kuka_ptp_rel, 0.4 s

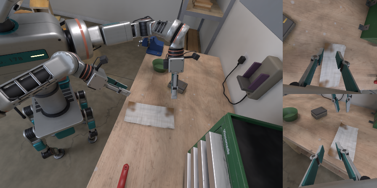R joints 104 -16 -79 89 -141 68 5, 458 365 993, 25 76 -61, 97 -15 21, 40. L joints -31 100 66 99 128 -107 -77, 583 566 1004, 35 0 -94, 73 -63 27, 40. Torso joints 173. Camera 858 160 1459, -54 41 -73, 51 85 11

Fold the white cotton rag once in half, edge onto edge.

END
